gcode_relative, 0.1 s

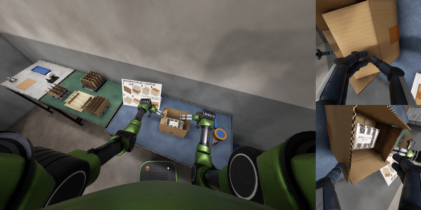R 498 -240 208, 31 63 -71, -17 77 61, 113, tips 0 -67 145, 12 63 147, -12 63 146. L 559 -38 147, -19 -75 -63, 48 48 -73, 4, tips 0 12 146, 12 -10 146, -12 -8 145. Base. Head 0 57. Camera 103 -1 1030, 54 0 -84, 0 -100 0

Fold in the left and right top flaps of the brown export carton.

T1 G91 G1 X3.2 Y6.6 Z-1.6 A-2.1 B1.0 C-1.2 S109.9
T2 G91 G1 X-0.7 Y-2.9 Z-1.5 A0.7 B-0.2 C0.0 S7.1
T2 M100 (middle) 0.0 -1.3 0.5
